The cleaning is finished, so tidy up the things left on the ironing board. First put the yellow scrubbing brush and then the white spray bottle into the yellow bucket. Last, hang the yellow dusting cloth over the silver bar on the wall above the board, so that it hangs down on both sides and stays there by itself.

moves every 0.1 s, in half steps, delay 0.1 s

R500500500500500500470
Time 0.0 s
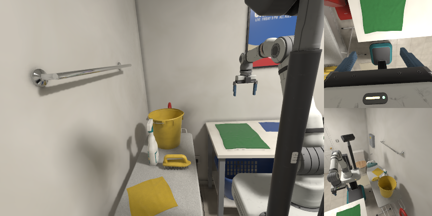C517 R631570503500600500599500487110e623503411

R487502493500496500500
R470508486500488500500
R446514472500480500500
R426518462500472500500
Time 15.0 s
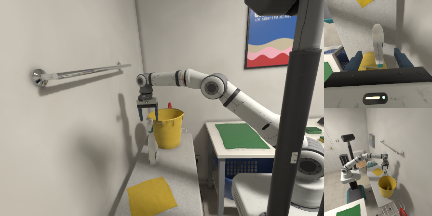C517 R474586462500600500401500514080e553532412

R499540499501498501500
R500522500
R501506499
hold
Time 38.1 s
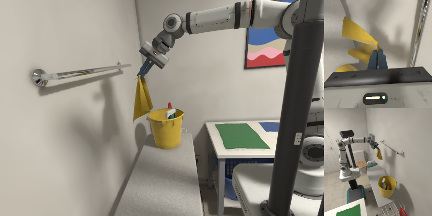C517 R475517416433574508426433509003e600482377

hold
hold
hold
hold
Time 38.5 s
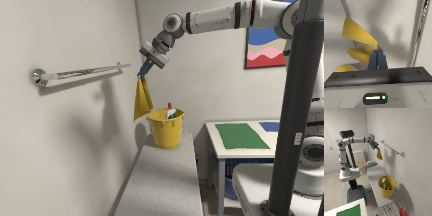C517 R475517416433574508426433509003e600482377

hold
hold
hold
hold
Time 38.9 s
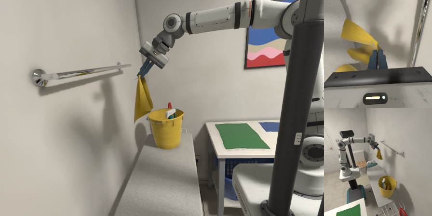C517 R475517416433574508426433509003e600482377

hold
hold
hold
hold
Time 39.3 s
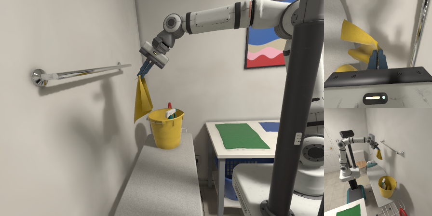C517 R475517416433574508426433509003e600482377

hold
hold
hold
hold
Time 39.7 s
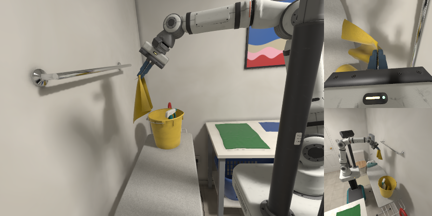C517 R475517416433574508426433509003e600482377

R496476502502500507500
R490450502502500515500
R483420501504500525500
R479400502504500531500
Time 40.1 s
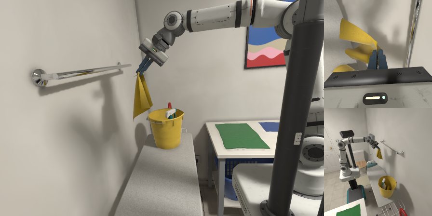C517 R474512416430571508430429509003e601482377

R475382504504500537500
R472374504504502539500
R472372504504500539500
R473372503504500539500
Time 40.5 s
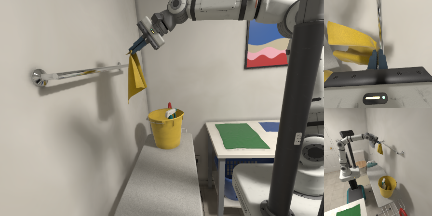C517 R469488417414550511450414506003e602482376

R473372505504500539500
R470374503504500539500
R454390506504500539500
R434412507504500537500
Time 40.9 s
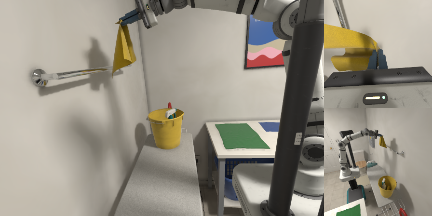C517 R463461418404524512476403503003e598483378

R417448511504500528500
R408478511502500521500
R407494510502500518500
R410502509502500515500
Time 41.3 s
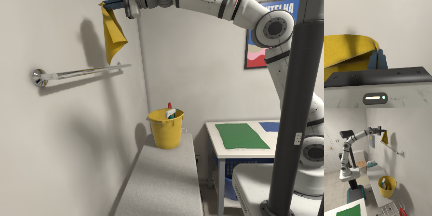C517 R447448420401504512496400500003e583488383

R418518509
R431538507
R459560503498500493500
R486576501498500485500
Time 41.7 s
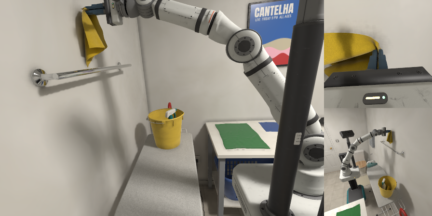C517 R430452422401497512503400500003e565498388

R501582499498500482500
R501586501496500480500
R496590502498500479500
R501588501498500479500
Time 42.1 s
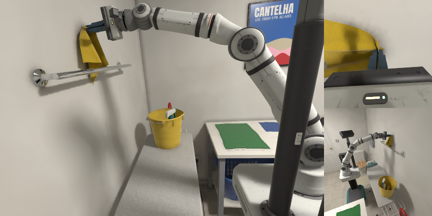C517 R428469422401510512490400502003e568496387

R517580496498500479500
R534568496498500479500
R552544494499500483500
R565526494498500487500
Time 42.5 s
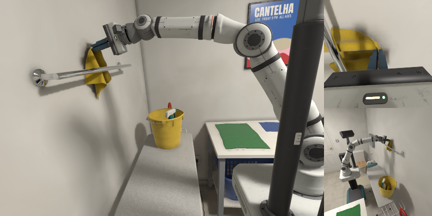C517 R431486421404525512476403503003e573493385

R570520491497500489500
R568524492498500487500
R558534493498500485500
R549546494499500483500
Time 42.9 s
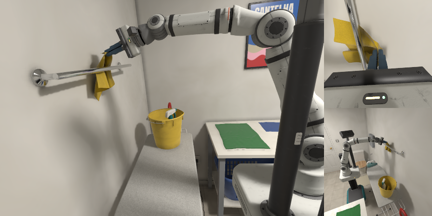C517 R445492420406533512468406505003e587486381

R539556496499500480500
R530560497498500479500
R524562498496500480500
R522564496496500480500
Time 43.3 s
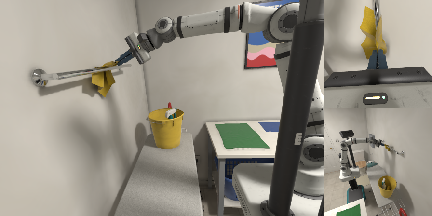C517 R454503419411545511455411506003e593484379

R521554498498500482500
R517544499499500486500
R508526500500500492500
R504510498
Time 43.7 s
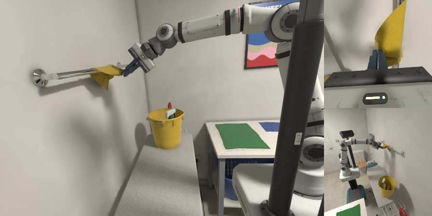C517 R458514418418556510445417507003e594484379

hold
hold
hold
hold
